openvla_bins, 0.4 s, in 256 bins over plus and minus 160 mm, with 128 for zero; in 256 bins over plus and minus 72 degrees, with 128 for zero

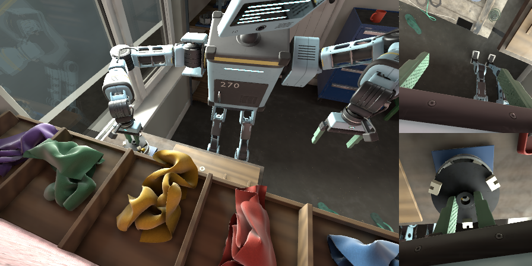R -315 38 936, 1 65 76, -98 -15 13, 27. L 482 33 705, 1 65 76, -98 -13 12, 110. Base. Camera 1685, -1 -65 -76

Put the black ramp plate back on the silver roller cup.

128 134 135 128 128 128 49 128 128 128 128 128 128 255 128 128 128
